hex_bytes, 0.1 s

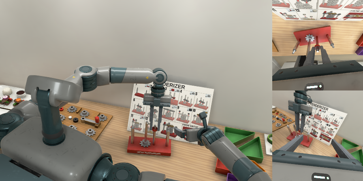R 270 941 1074, -14 54 83, 99 0 17, 128. L 118 1026 1177, -4 94 -34, 99 0 -11, 25. Base. Camera 1169, 1 57 82, 100 -2 0

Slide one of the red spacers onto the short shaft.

8008008008008008000008267FE854800800800FF2800800800
